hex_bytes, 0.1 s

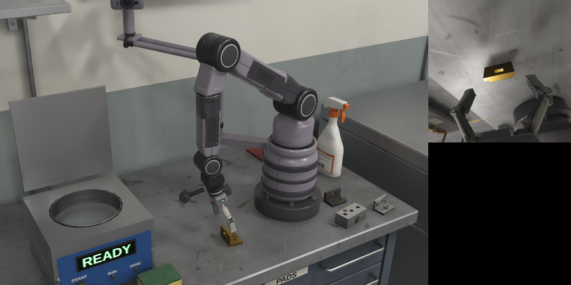R 41 853 1286, 24 96 11, -43 0 90, 84. Camera 919, 1 43 90, 100 -1 0

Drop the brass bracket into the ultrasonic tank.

81180087A800800800179
